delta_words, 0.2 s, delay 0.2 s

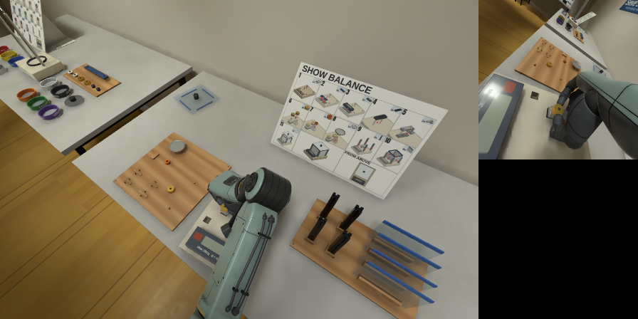R -53 609 293, 0 100 -1, -66 1 75, 8, tips 20 37 129, 26 75 131, 8 53 89, -13 49 79. Base. Camera 661, -2 79 61, 100 3 0

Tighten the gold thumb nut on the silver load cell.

R left 1 open 6t502496500i500505500m500500499r500500499 B500500500
